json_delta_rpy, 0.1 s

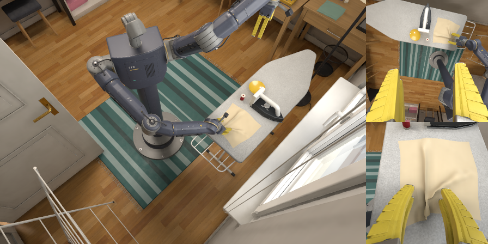R 459 421 903, -19 59 -78, 95 32 0, 60. L 256 603 1512, 0 0 -100, 68 -73 0, 110. Camera 1028 -40 2391, -42 12 -90, 31 95 -1

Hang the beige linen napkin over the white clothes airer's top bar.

{"right": {"position": {"x": -0.1, "y": 0.0, "z": -0.9}, "grip": 0.43}}
